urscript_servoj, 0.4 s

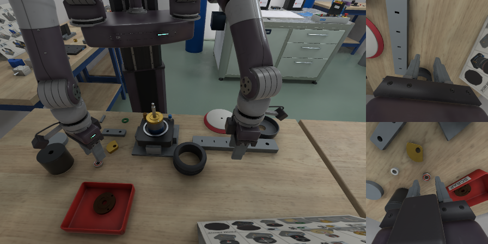R joints 6 42 52 61 1 25 -139, 463 -232 62, -1 0 -100, 74 68 0, 41. L joints -1 72 13 47 0 48 -110, 600 181 96, 0 0 -100, 94 -35 0, 36. Torso joints 872. Base. Camera 851 -71 499, -69 23 -68, 30 95 2
servoj([0.1083, 0.7287, 0.9133, 1.0726, 0.0090, 0.4354, -2.4291]) # right
rq_move(143) # right
servoj([-0.0152, 1.2526, 0.2232, 0.8246, -0.0023, 0.8367, -1.9165]) # left
rq_move(157) # left
set_torso([0.872])
set_base([0.000, 0.000, 0.0000])

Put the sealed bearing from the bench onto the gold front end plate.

servoj([0.1181, 0.8360, 0.9006, 1.0038, -0.0023, 0.4031, -2.4299]) # right
rq_move(145) # right
servoj([-0.0152, 1.2529, 0.2229, 0.8245, -0.0022, 0.8378, -1.9168]) # left
set_base([0.000, 0.000, 0.0002])
